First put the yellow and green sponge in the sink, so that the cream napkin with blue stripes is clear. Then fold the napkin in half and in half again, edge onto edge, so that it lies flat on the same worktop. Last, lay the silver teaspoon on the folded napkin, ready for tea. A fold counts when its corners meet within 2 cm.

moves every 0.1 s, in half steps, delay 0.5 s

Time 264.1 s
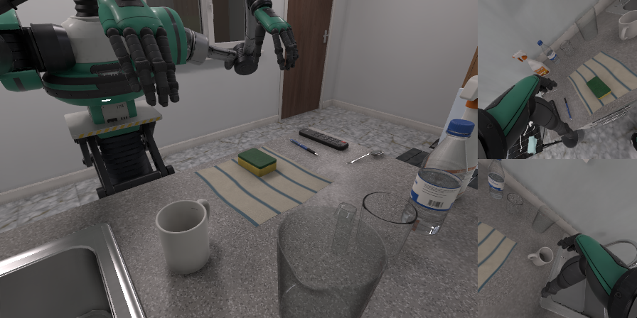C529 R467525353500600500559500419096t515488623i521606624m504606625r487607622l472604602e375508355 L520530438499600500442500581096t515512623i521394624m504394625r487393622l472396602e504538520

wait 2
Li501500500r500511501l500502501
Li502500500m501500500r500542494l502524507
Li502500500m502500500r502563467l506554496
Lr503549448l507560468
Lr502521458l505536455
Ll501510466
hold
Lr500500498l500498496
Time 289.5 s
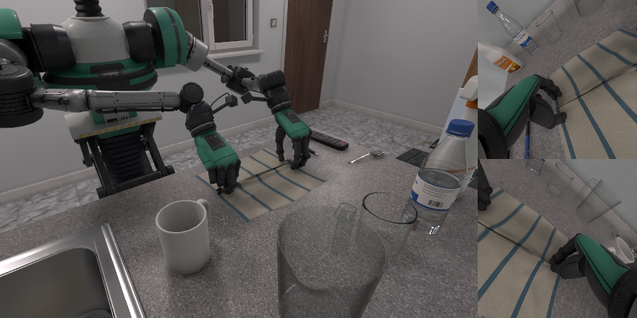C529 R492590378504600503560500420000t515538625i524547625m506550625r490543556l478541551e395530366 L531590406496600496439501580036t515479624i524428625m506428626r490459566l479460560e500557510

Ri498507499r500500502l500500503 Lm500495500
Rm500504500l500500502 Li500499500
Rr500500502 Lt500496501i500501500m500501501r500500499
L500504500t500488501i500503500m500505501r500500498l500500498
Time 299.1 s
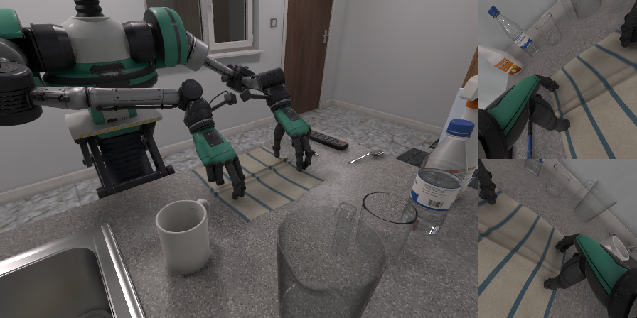C529 R491588379504600501558499419070t515505625i524590626m507589625r490540566l479539560e395528365 L530588407498600496442502581070t515492625i524407626m506407625r490459566l479461559e500556511

R500504500t500499500i500501500m500499500r500500501l500500499 L500504500t500501500i500501500m500501500r500501500l500501500
R500506500t500503500i500498500m500497500r500500499 L500506500t500496500i500503500m500502500r500500499
R500508500t500499500i500499500m500501500r500500501l500500501 L500508500t500501500i500501500m500499500r500500501
R500508500i500499500 L500510500
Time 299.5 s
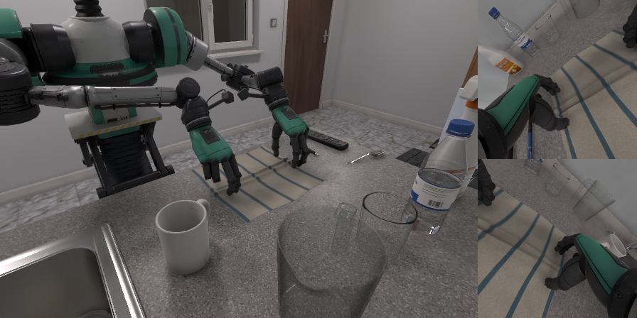C529 R489588380504600501558498419063t515507625i523586626m506585625r490540566l479539560e395529365 L530589408498600496442502581062t515491625i524414626m506415625r490459566l479461559e500556512

R500506500 L500508500
R500506500 L500506500
Lt500501500
hold
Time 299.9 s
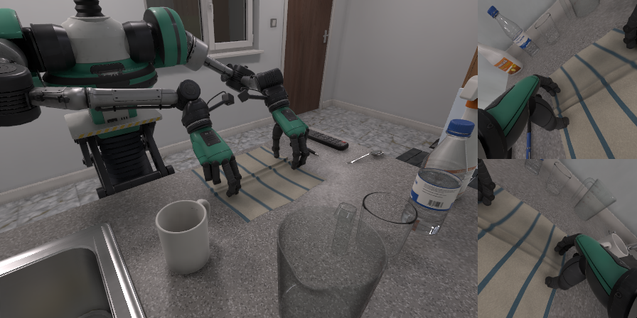C529 R489590380504600501558499419059t515510625i523584626m506583625r490540566l478539559e395529365 L530590408498600496442502581057t515489625i524416626m506417625r490460565l478461559e499556512

Rt499500500
Lt500502500
hold
Rt499500499 L500506500t500502499
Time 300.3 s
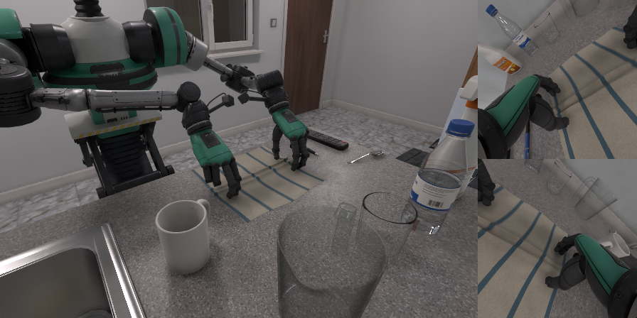C529 R489590380504600501558499419060t515509625i523584626m506584625r490540566l478539560e395529365 L530590408498600496442502581058t515490625i524416626m506416625r490460566l478462559e499556512

R500506500
L500508500
R500506500
R500508500
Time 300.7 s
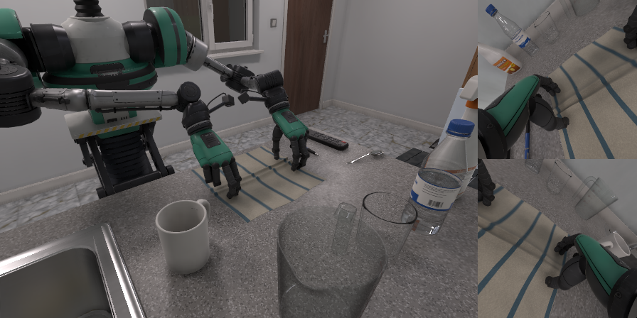C529 R489590380504600502558499419060t515509625i523584626m506584625r490540566l478539560e395529365 L530591408498600496441501581059t515490625i524416626m506416625r490460566l478462559e499556512

Rt500500501 L499508502t500501501
hold
hold
L500510500
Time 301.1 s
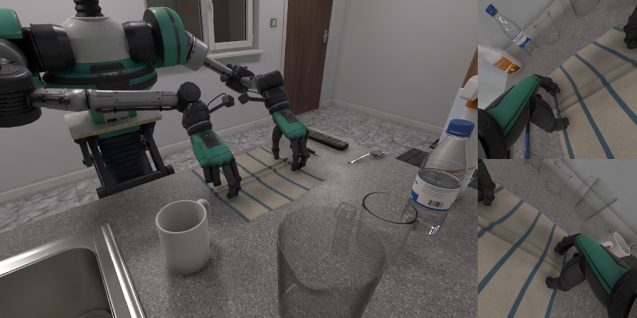C529 R489590380504600501558498419060t515509624i523584626m506584625r490540566l478539560e395529365 L530591408498600496441502581060t515491624i524416626m506416625r490460566l478462559e499557512

hold
Lt501502500
R500510500501500503500 L500510500501500503500
R500510500503500503500 L500512500503500503500
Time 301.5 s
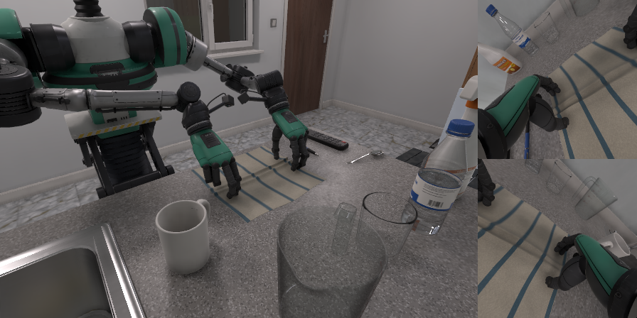C529 R489590380504600501558499419060t515509624i523584626m506584625r490540566l478539560e395529365 L530591408498600496442502581059t515490624i524416626m506416625r490460566l478462559e499556512

L500510500t501502500
R500508500
hold
hold
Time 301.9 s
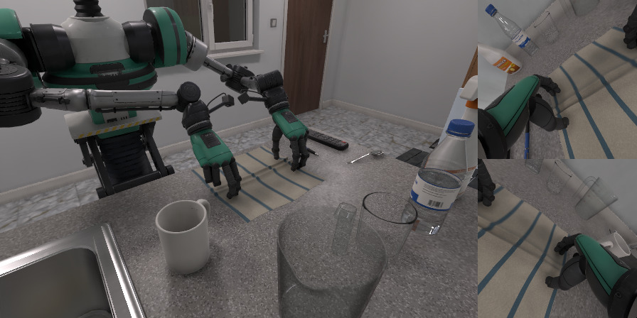C529 R489590380504600502558500419060t515510624i523584626m506585625r490540566l478539560e395529365 L530591408497600497441501581059t515490624i524416626m506416625r490460566l478462559e499557511

hold
Rt500504500i500496500m500495501 Lt500495500i500504500m500505501
hold
Rt500504500i500495500 L500508500t500495500i500505500
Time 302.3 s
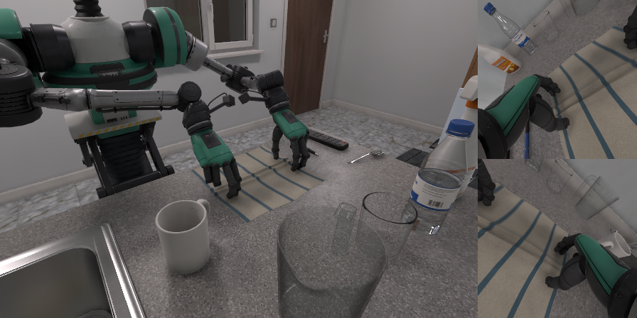C529 R489590380503600502558500419060t515509625i523584626m506585625r490540566l478539560e395529366 L530591408497600497441500581060t515492624i524416626m506416625r490460566l478462559e499557511

Rt500504500i500495500m500495500 Lt500495500i500505500m500505500
Rt500504500i500495500m500495500 Li500505500m500505500
R498506499t500504500i500495500 L499508502t500496500i500505500m500505500
Rt500504500i500494500m500496501 Lt500495500i500506499m500504500
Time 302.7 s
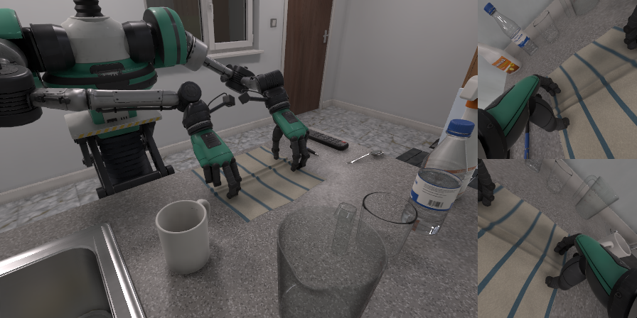C529 R489590380503600502558500419055t515511625i523581626m506582625r490540566l478539560e395529366 L530591408497600497441501581055t515489624i524419626m506418625r490460566l478462559e499557511

R501508498t500505500i500494500m500496501 Li500506500m500504501
Rt500505500i500494500m500496501 Lt500495500i500505500m500504501
Rt500505500i500494500m500495500 L502508501502500501500i500504500m500504500
Rt500505500i500494500m500495500 Lt500495500i500505500m500504500
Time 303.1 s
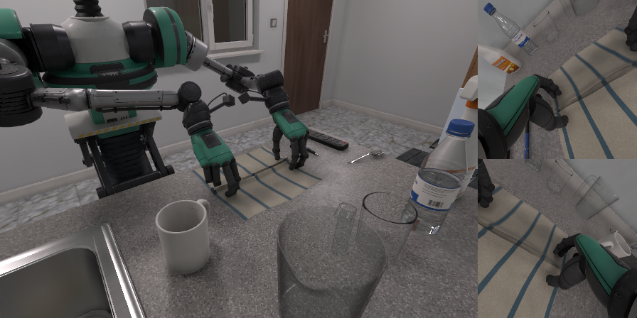C529 R489590380503600503558500419047t515514625i523575626m506577625r490540566l478539560e395529365 L530591408497600497441500581046t515486624i524425626m506423625r490460566l478462559e500557511

R500506500t500506500i500494500m500495501 Li500505500m500504500
Rt500506500i500494500m500496501 Lt500495500i500505500m500504501
R500508500t500507499i500494499m500495500 Lt500495500i500505500m500504501
R500508500t500506500i500494500m500495500 Lt500495500i500505500m500504501
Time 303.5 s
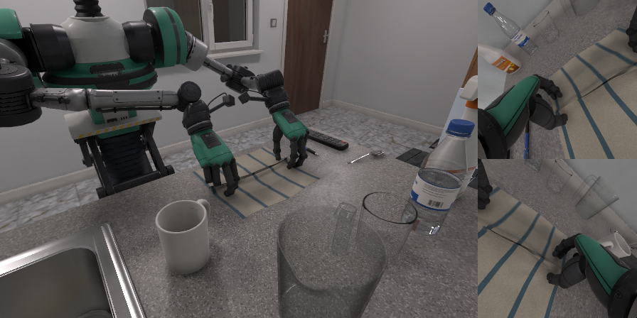C529 R489590380503600503558500419035t515518625i523567626m506570625r490540566l478539560e395529365 L530591408496600498441500581035t515481624i524432625m506429625r490460566l478462559e500557511

Rt500506500i500495500m500495500 L500508500t500495500i500505500m500504500
Rt500505500i500495500m500496500 Lt500495500i500505500m500504500
Rt500506500i500494500m500495501 Lt500495500i500505500m500504500
Rt500506500i500494500 Lt500494500i500505500m500504501
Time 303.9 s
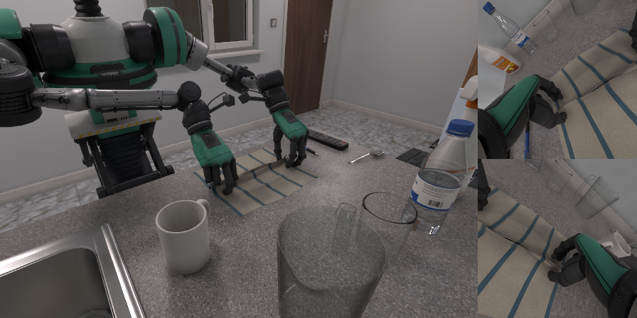C529 R489590380503600503558500419024t515524625i524560626m506564625r490540566l478539560e395529365 L530591408496600498441500581026t515477624i524438625m506434625r490460566l478462559e500557511

Rt500506500i500494499m500495500 Lt500494500i500506500m500504501
Rt500506500i500495499m500495500 Lt500494500i500506500m500504501
Rt500506500m500495500 Lt500494500i500506499m500505500
Rt500507499m500495500 Lt500494500m500505500
